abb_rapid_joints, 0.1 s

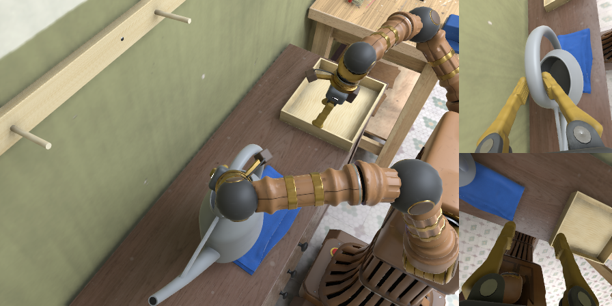R joints 128 12 89 90 115 93 -109, 414 13 258, 21 3 -98, 12 -99 -1, 70. L joints 162 11 -35 75 -133 86 53, 488 377 343, 40 -57 -72, -92 -19 -36, 21. Torso joints 247. Camera 237 814 1106, 30 -51 -80, -85 -53 2
T_ROB_R: MoveAbsJ [128.3,12.3,89.3,89.8,115.1,92.8,-108.5], vmax, fine, tool0;
T_ROB_R: g_MoveTo 70.5;
T_ROB_L: MoveAbsJ [161.6,11.0,-35.1,75.2,-133.4,86.1,52.8], vmax, fine, tool0;
T_ROB_L: g_MoveTo 21.0;
Set_torso [246.6];

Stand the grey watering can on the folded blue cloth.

T_ROB_R: MoveAbsJ [128.3,12.5,89.3,90.1,115.0,92.7,-108.4], vmax, fine, tool0;
T_ROB_L: MoveAbsJ [164.1,7.3,-30.4,80.9,-134.0,88.1,49.0], vmax, fine, tool0;
T_ROB_L: g_MoveTo 0.0;
